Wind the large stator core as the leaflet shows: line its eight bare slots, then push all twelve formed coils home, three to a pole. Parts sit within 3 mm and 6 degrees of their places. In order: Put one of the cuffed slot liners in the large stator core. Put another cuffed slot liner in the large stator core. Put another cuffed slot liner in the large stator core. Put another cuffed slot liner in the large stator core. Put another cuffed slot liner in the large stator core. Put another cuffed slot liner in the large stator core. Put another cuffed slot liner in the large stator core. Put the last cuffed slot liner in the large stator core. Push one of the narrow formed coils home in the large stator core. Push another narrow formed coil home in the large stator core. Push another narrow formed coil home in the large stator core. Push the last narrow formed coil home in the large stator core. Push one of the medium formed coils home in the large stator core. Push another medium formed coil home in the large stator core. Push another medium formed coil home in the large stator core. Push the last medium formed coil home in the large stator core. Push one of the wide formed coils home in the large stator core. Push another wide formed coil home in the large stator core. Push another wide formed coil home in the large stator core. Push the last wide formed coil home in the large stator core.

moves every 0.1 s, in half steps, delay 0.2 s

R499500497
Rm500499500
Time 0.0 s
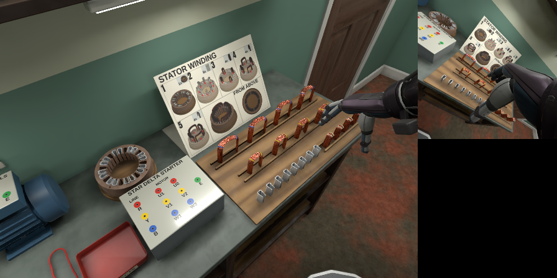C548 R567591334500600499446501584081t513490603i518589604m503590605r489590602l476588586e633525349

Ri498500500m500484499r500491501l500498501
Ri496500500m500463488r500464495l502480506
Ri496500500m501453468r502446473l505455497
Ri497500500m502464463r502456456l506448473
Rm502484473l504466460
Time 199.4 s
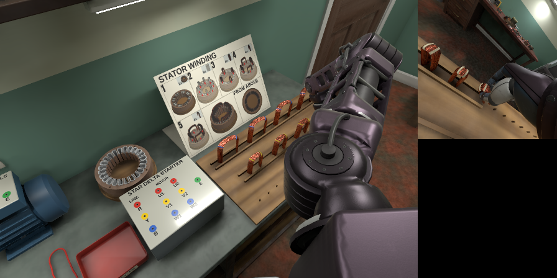C548 R595652384500600500556500417000t513530604i514549605m505537558r492535551l482534546e575563355

R494488494
R494490494
R494490494
R493490496
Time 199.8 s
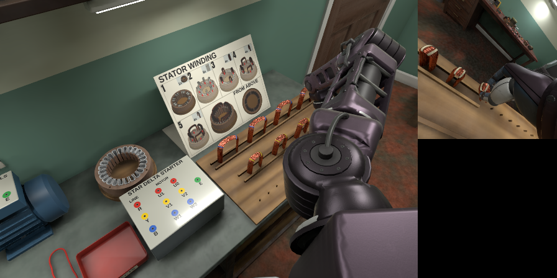C548 R594650384500600500556500417000t513531604i514549605m505537558r492535551l482534546e575560354

R493490496e492488505
R496490495
R496490495e490490505
R494492494
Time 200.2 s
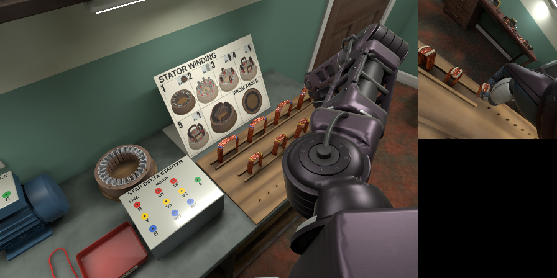C548 R593648383500600500556500417000t514531604i514548605m505537558r492535551l482534546e575558355

R495490497
R498490496
R499490497
hold
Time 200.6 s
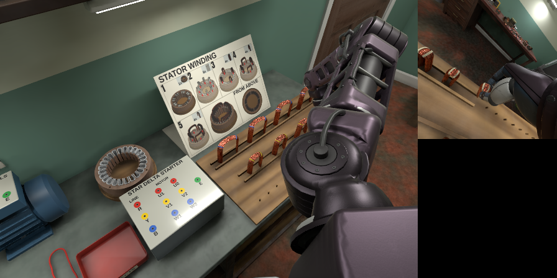C548 R592647383500600500556500417000t514531604i514548605m505537558r492535551l482534546e573555355

hold
hold
hold
hold
hold
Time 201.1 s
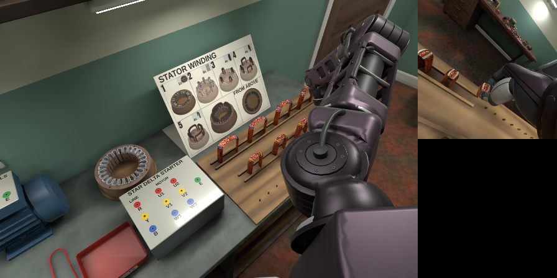C548 R592646383500600500556500417000t514531604i514548605m505537558r492535551l482534546e573555355

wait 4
Rt499501500
hold
hold
R497478498t500502500e490482501
R497460498500498500500e485464502
R491454499500490500500
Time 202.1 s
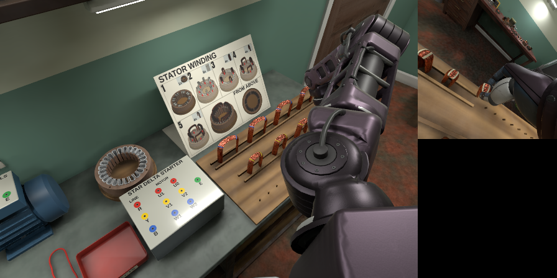C548 R592645383500600500556500417000t513531604i514548605m505537558r492535551l482534546e573555355

R486460503502480501500t501502499i500498499e478458501
R482468506502474501500
R477474507500470500500e472466504
R477476507500468500500i500498500
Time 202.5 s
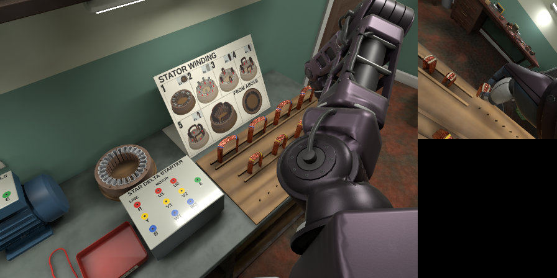C548 R591637384500600501564501423000t513532604i514548604m505537558r492535551l482534546e570546355

R477478507500466500500
R477476507500466500500
R477476507500466500500
R477476507500468500500
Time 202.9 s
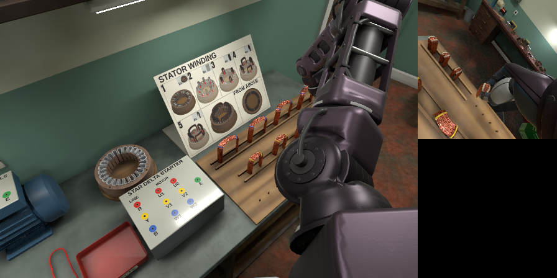C548 R586632385499600501581501441000t513531604i514547605m505537558r492535551l482534546e565538355

R480476506500468500500
R479476508500466500500
R477478507500468500500
R473484507502468501500
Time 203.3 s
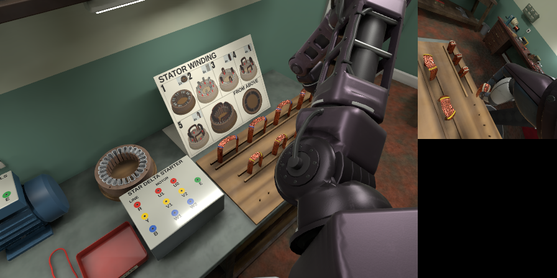C548 R582627387499600500593501462000t513531604i514547605m505537558r492535551l482534546e563532353

R470488508502468501500
R465492507502468501500
R464496506503466502500
R463498503504466500500
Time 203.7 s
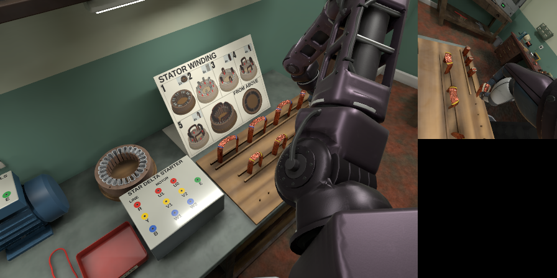C548 R578624389499600501598501483000t513531604i514547605m505537558r492535551l482534546e561527351

R461498502504468500500
R460496504504468500500e495494497
R462496505503468502500
R464496506503468502500
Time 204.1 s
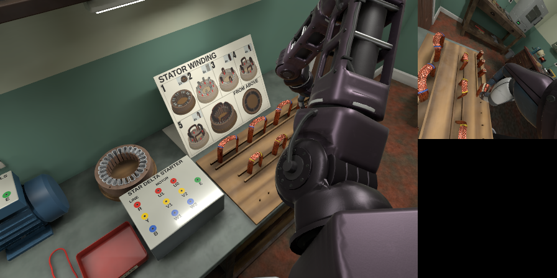C548 R571624390498600503600502507000t513531604i514547605m505537558r492535551l482534546e558524351

R464496506504466500500
R462498505504466500500
R462498505503468502500
R462496505503468502500e513504498
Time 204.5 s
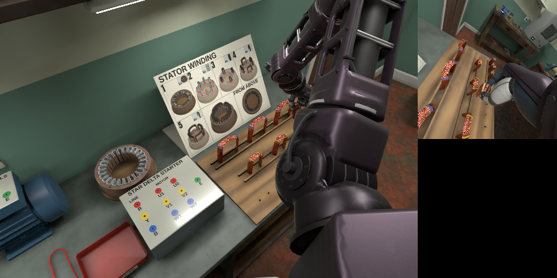C548 R563624392496600505595502531000t513531604i514547605m505537558r492535551l482534546e557523350

R464496506504468500500
R461498502503466502500
R456498499502466501500
R454498495502468501500
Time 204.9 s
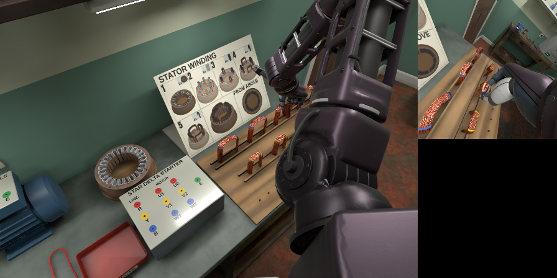C548 R556623394494600506585502553000t513531604i514547605m505537558r492535551l482534546e559523349

R453498493502468504500
R450498491502468504500
R450496491501466503500
R448498490501466503500
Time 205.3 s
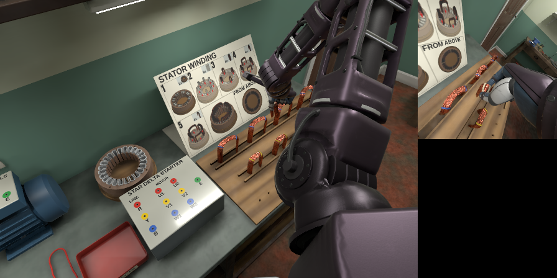C548 R545623394491599505567502574000t513531604i514547605m505537558r492535551l482534546e559523349

R451498489502470504500
R467498492501482503500
hold
R498498499500498500500
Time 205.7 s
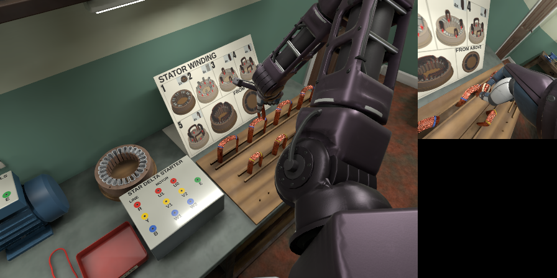C548 R536623392488599504550502586000t513531604i514547605m505537558r492535551l482534546e560523349

hold
hold
hold
Re517514499
Re536526498
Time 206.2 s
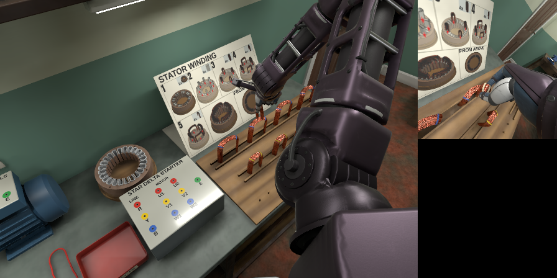C548 R535623392488599503547503588000t513531604i514547605m505537558r492535551l482534546e560523349

Re543532498
Re542534497
R490500497500496500500e529528499
R469500493502482501500
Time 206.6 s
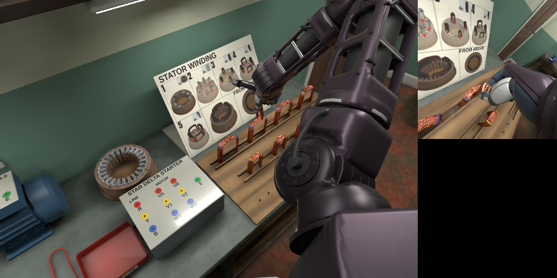C548 R535623392488599503547503588000t513531604i514547605m505537558r492535551l482534546e566527348

R452498490502472501500
R446498489501466503500
R446498489501466503500t499502500
R447498491501466503500
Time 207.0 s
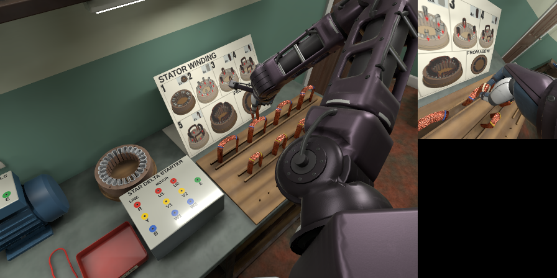C548 R532623392487599503540502592000t513531604i514547605m505537558r492535551l482534546e570531349

R447498491502468504500
R449498492502468504500
R447500491501466503500
R449500492501466503500
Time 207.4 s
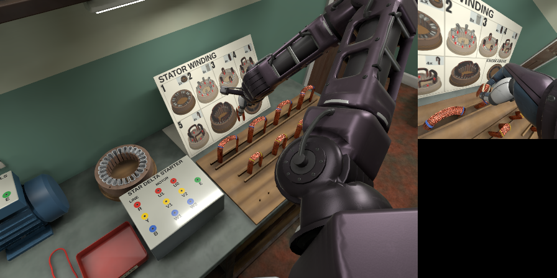C548 R519623390485599500514502599000t512531604i514547605m505537558r492535551l482534546e568532350

R443500489501468503500
R436500482500468504500
R427500477500468504500t501503499i501497499
R424500475499468506500
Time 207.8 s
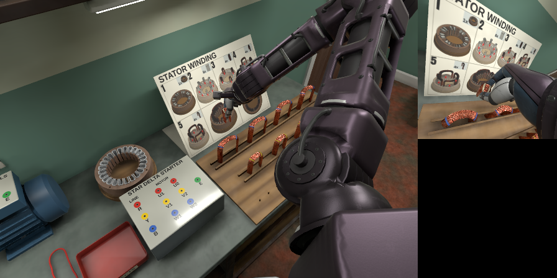C548 R508623389483598496489502599000t512531604i514547605m505537558r492535551l482534546e565534353

R422502474497470505500
R421502471497470505500e457512521
R423502472497468505500
R420502473497468505500
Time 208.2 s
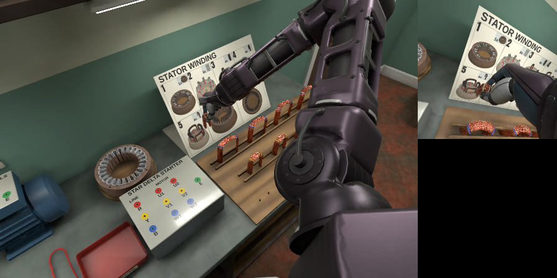C548 R493623384481598491466503594000t513532604i514547605m505537558r492535551l482534546e559537357

R420500473497470505500
R420498473498468508500
R422498474498468508500
R420500473497468505500
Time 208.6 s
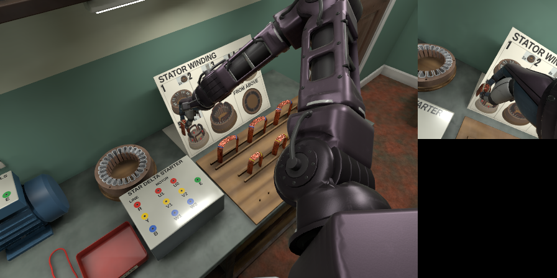C548 R476624379481597484445503584000t513532604i514547604m505537558r492535551l482534546e549539361

R419502472497470505500
R419502475497470505500
R420502478498472503500
R419506484497478501500
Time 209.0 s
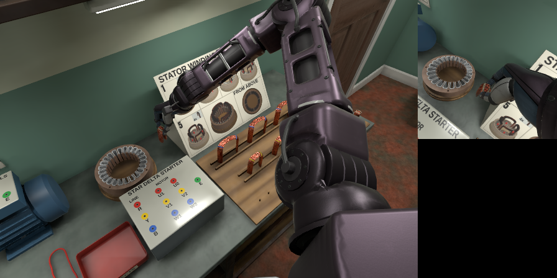C548 R459625373482596477427503569000t513532604i514547604m505537558r492535551l482534546e538544364

R417510490495484497500
R418512493493484496500
R421512492493484496500
R421510492494484494500
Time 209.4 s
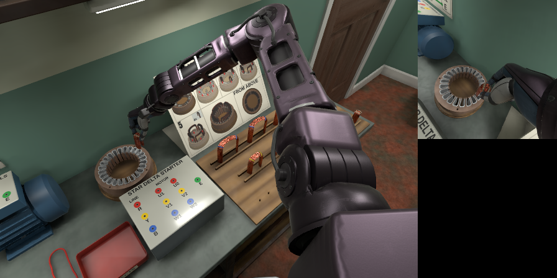C548 R441626370486595471417505555000t513532604i514547604m505537558r492535551l482534546e527555367

R418512493494484494500
R415512491494484494500
R420514489496484495500
R435520491498488496500t502503500i500498500
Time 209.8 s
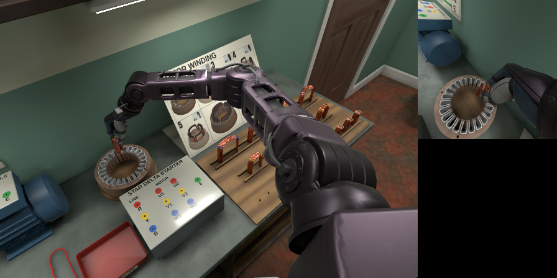C548 R425629369494593464411512545000t513532604i514547604m505537558r492535551l482534546e514584363

R456526495499492497500
R480528498
R497524501
R503514502t500504499i500496499
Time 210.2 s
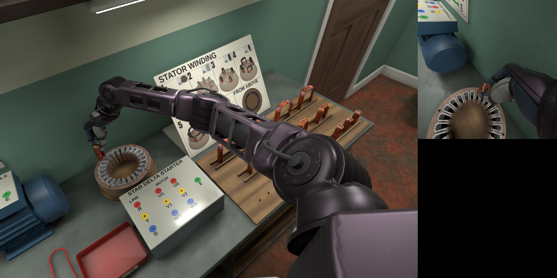C548 R411634367501591460408517535000t514532604i514547605m505537558r492535551l482534546e495591353

hold
hold
hold
hold
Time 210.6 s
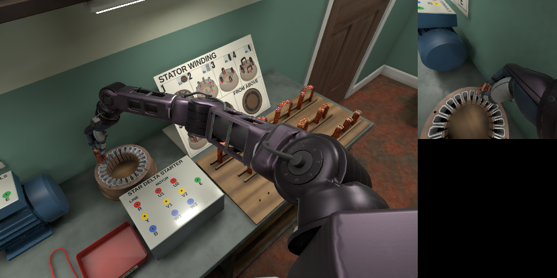C548 R410637368501592460408516535000t514532605i514547605m505537558r492535551l482534546e493593352

hold
R504496498
R505494499
hold
hold
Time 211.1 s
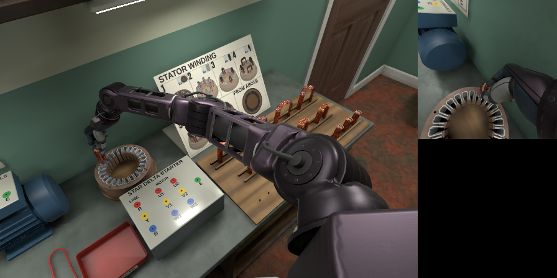C548 R411637368501592461408516536000t514532605i514547605m505537558r492535551l482534546e494593352

hold
hold
hold
R502498497
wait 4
R501498498502494497500
R501498498505488496500
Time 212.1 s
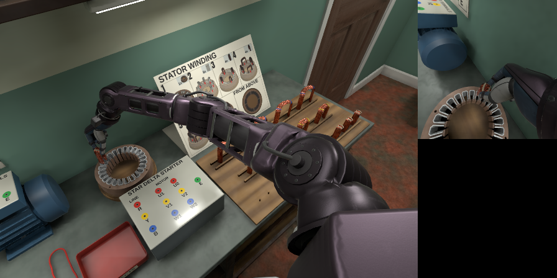C548 R411637368501592461408516536000t514532605i514547605m505537558r492535551l482534546e494593352

R502498497505486496500
R502498497503488495500
R503498499502492497500
Rt499504499
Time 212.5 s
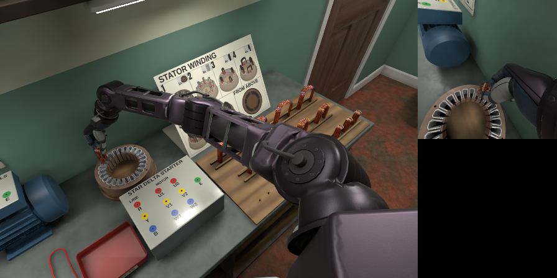C548 R411637368507593463406518529000t514532605i514547605m505537558r492535551l482534546e492592351

R503498499503500499500
R501498498
hold
R502498497
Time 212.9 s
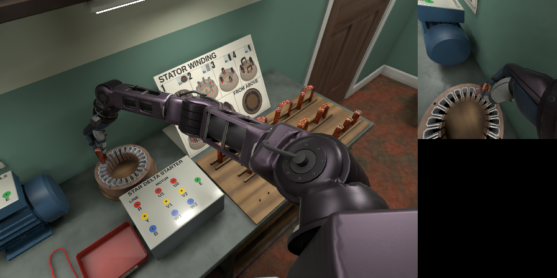C548 R411637368509593465406519527000t513532605i514547605m505537558r492535551l482534546e490591350

hold
hold
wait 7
R504498498500506500500t501504498
R504500498500510500500
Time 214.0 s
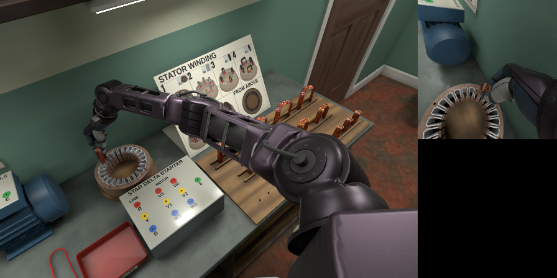C548 R411637368509593465406519527000t513532605i514547605m505537558r492535551l482534546e490591350

R504500498500508500500
hold
R501500498
hold
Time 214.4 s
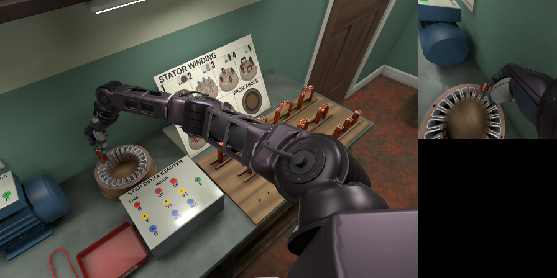C548 R411637368507593464407519531000t513533604i514547605m505537558r492535551l482534546e492592351

R501502498
hold
R502502497
R502502497
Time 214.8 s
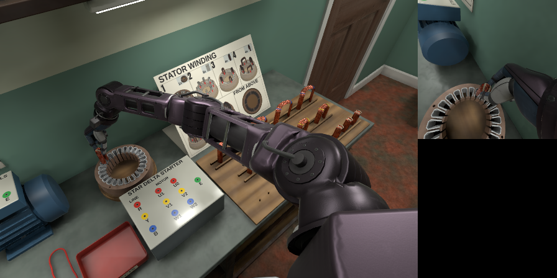C548 R411638368507593464407519532000t513533604i514547605m505537558r492535551l482534546e491592351

R504504498
hold
R501500498
hold
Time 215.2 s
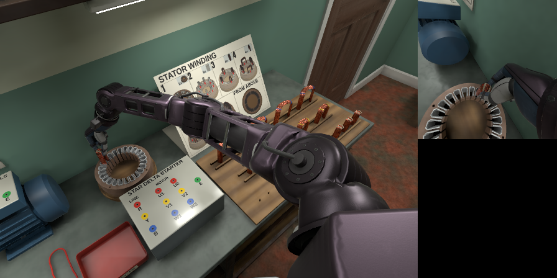C548 R411639368507593464407519532000t513533604i514547605m505537558r492535551l482534546e491592351

hold
hold
hold
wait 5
R502500497503504499500
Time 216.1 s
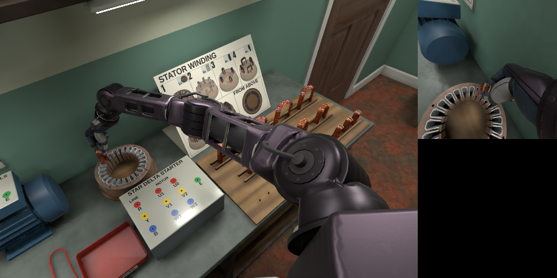C548 R411639368507593464407519532000t513533604i514547605m505537558r492535551l482534546e491592350

R501502494504506500500
R500504496505504499500
R500504496505504499500
R500506496
